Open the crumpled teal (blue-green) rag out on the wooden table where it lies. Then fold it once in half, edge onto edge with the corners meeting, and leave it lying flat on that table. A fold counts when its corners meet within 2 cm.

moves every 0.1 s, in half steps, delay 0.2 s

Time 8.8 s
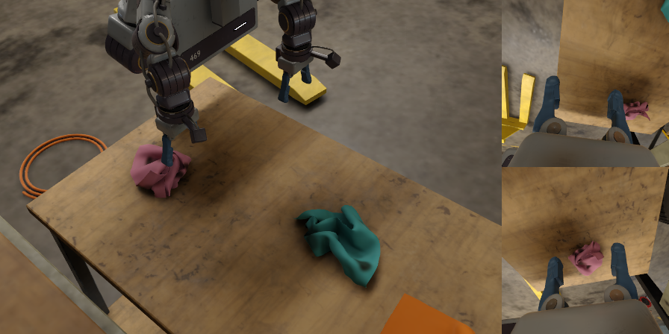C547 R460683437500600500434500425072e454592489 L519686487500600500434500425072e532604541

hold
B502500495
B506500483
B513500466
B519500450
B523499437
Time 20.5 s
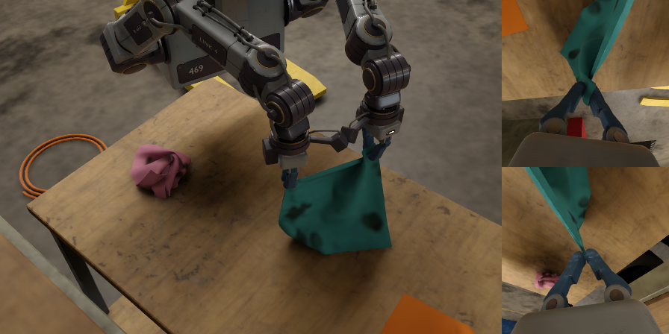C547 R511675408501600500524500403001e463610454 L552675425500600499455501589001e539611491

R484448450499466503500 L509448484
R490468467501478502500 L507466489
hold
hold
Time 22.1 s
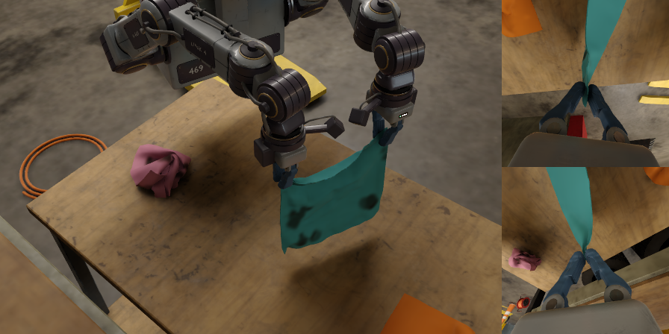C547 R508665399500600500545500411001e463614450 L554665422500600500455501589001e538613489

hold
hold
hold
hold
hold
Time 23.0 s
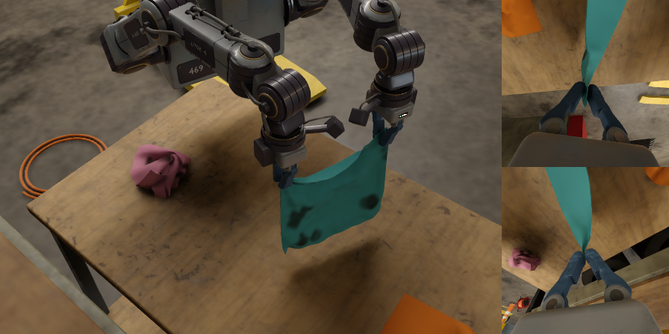C547 R508665399500600500545500411001e463614450 L554665422500600500455501589001e538613489

hold
hold
hold
hold
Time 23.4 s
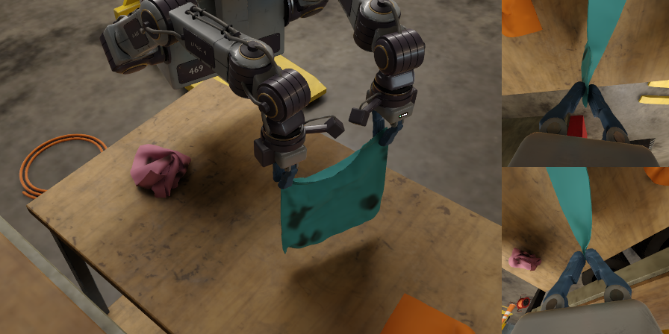C547 R508665399500600500545500411001e463614450 L554665422500600499455501589001e538613489

hold
hold
hold
hold
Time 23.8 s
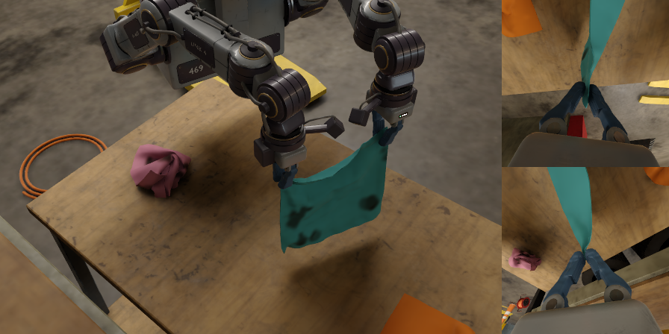C547 R508665399500600500545500411001e463614450 L554665422500600499455501589001e538613489

hold
hold
hold
hold
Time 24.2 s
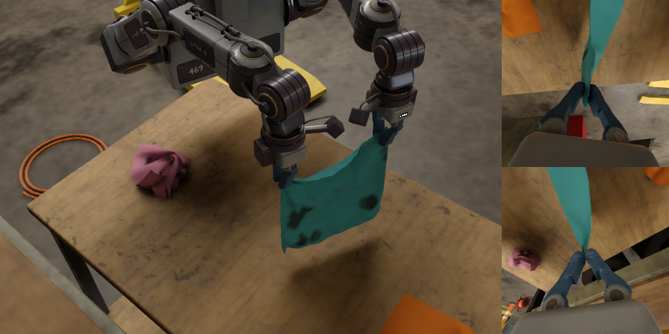C547 R508665399500600500545500411001e463614450 L554665422500600500455501589001e538613489

hold
hold
hold
hold
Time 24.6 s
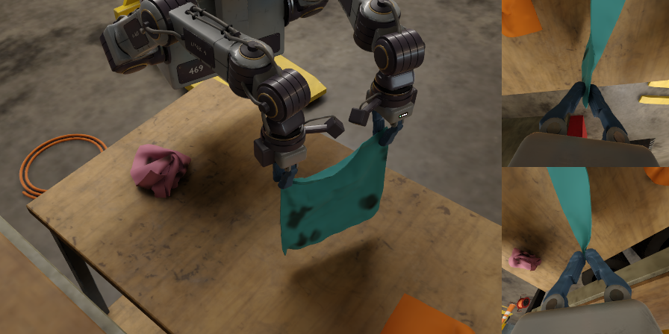C547 R508665399500600500545500411002e463614450 L554665422500600500455501589001e538613489

hold
hold
hold
hold
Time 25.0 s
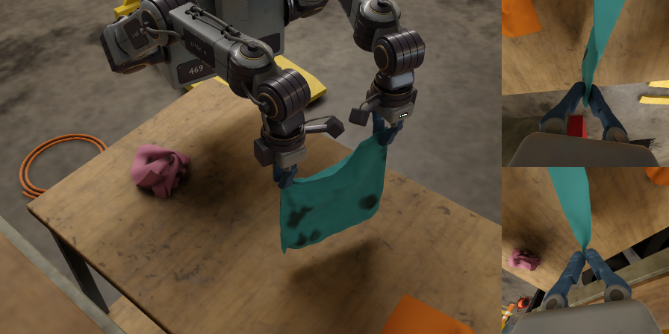C547 R508665399500600500545500411002e463614450 L554665422500600500455501589001e538613489

hold
hold
hold
hold
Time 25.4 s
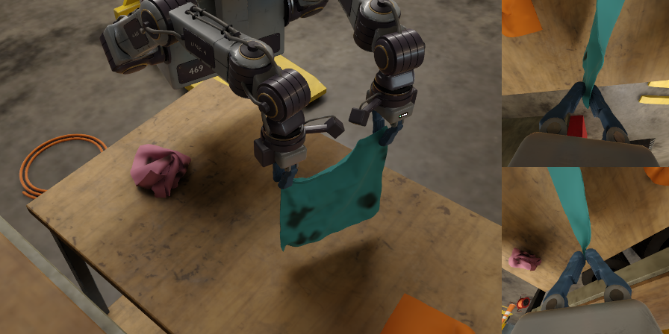C547 R508665399500600500546500411002e463614450 L554665422500600499455501589001e538613489

hold
hold
hold
hold
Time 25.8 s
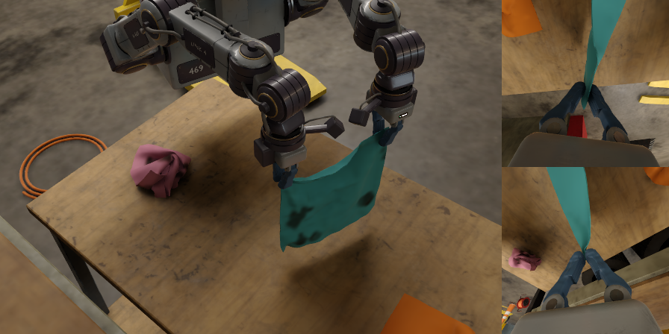C547 R508665399500600500545500411002e463614450 L554665422500600499455501589001e538613489

hold
hold
hold
hold
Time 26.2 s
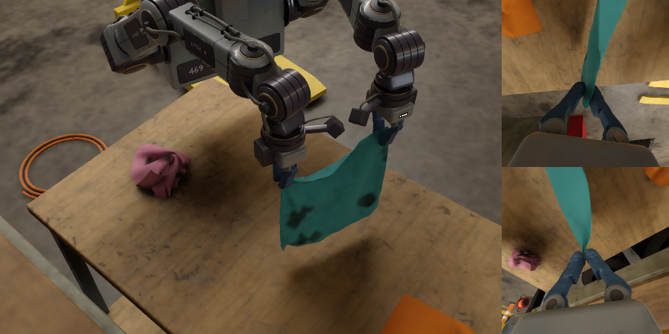C547 R508665399500600500545500411002e463614450 L554665422500600500455501589001e538613489

hold
hold
hold
hold
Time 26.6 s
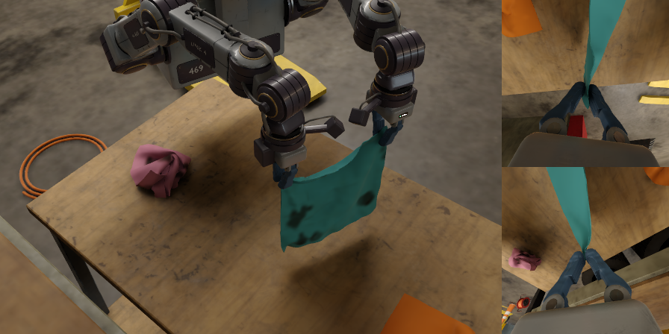C547 R508665399500600500546500411002e463614450 L554665422500600500455501589001e538613489

hold
hold
hold
hold
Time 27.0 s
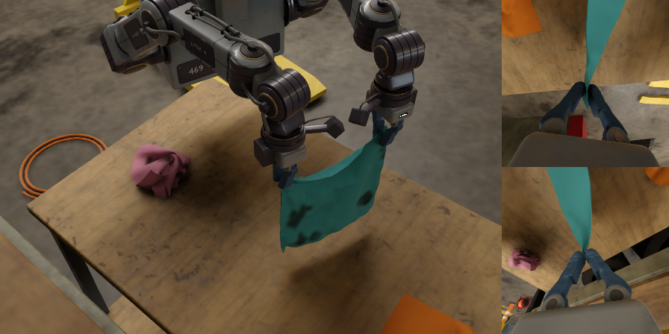C547 R508665399500600500546500411002e463614450 L554665422500600500455501589001e538613489

hold
hold
hold
hold
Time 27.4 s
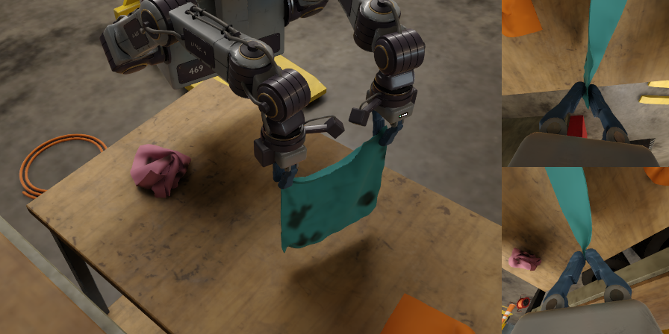C547 R508665399500600500546500411002e463614450 L554665422500600499455501589001e538613489

hold
hold
hold
hold
hold
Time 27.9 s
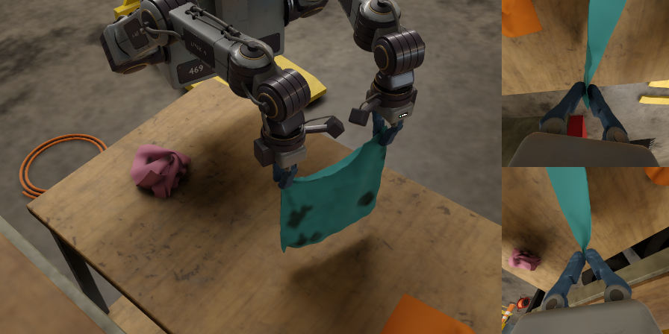C547 R508665399500600500546500411002e463614450 L554665422500600500455501589001e538613489

hold
hold
hold
hold
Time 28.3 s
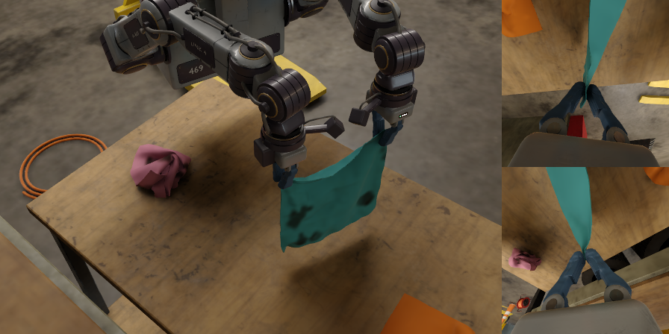C547 R508665399500600500546500411002e463614450 L554665422500600500455501589001e538613489

hold
hold
hold
hold
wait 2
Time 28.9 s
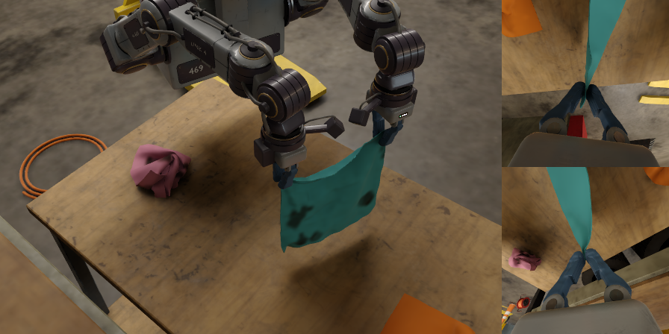C547 R508665399500600500546500411002e463614450 L554665422500600500455501589001e538613489

hold
hold
hold
hold
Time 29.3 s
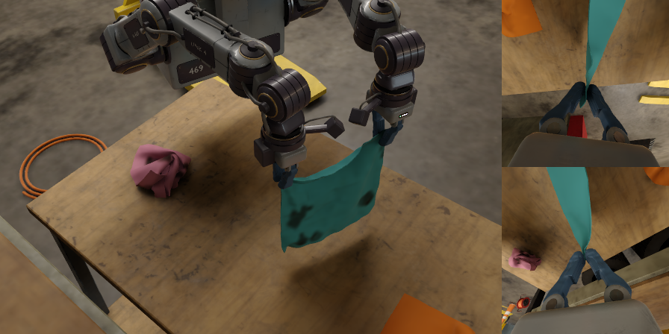C547 R508665399500600500546500411002e463614450 L554665422500600500455501589001e538613489

hold
hold
R488534521 L488534521
R478566544 L478568544
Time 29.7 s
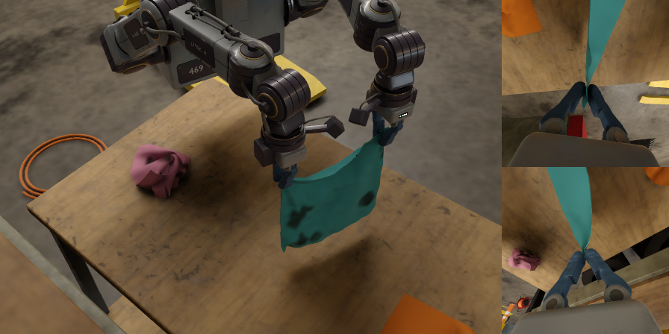C547 R508665399500600500546500411002e463614450 L554665422500600500455501589001e538613489

R464594566 L467596567
R458604579 L460604578e513462542
R455606582 L456606584
R455608586e486474526 L455606586
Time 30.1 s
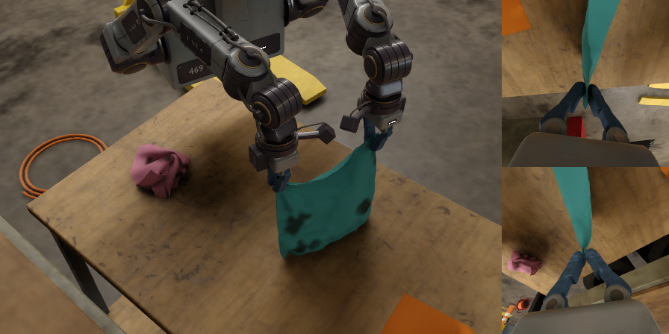C547 R503679408500600500545500411002e460608455 L549679431500600499455501589001e539608494

R451608590 L451608590
R450608590 L452608592
R450608590 L452608592
R450608590 L452608592
